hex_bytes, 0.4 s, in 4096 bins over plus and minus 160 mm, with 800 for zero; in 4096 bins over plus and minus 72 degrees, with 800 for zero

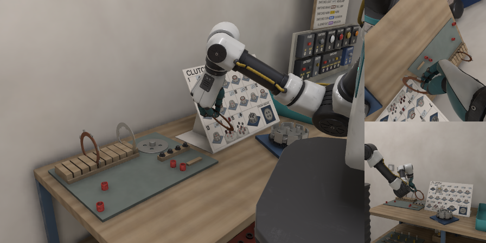R 97 321 886, 27 73 63, -66 62 -43, 0, tips 14 41 124, 23 54 125, 6 53 125, -10 43 56, -22 42 51. Base. Camera 512, 0 37 93, 100 1 0

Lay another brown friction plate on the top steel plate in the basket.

9FC442BB89778F1782FEA800800800800800800800800800800800800800800800800800800
